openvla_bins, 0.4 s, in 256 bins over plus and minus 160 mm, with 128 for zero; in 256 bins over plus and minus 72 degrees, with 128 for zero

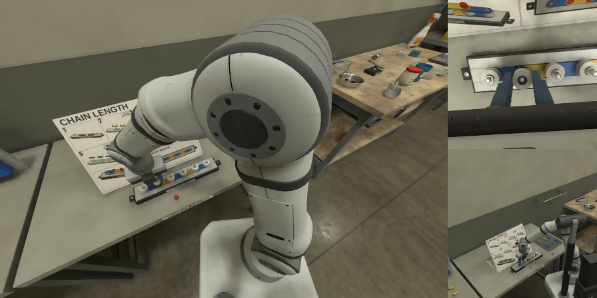R -254 116 572, -7 53 85, 89 -35 29, 27. Base. Camera 1434, 0 -64 -77

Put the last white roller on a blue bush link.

128 133 134 128 128 128 45 128 128 128
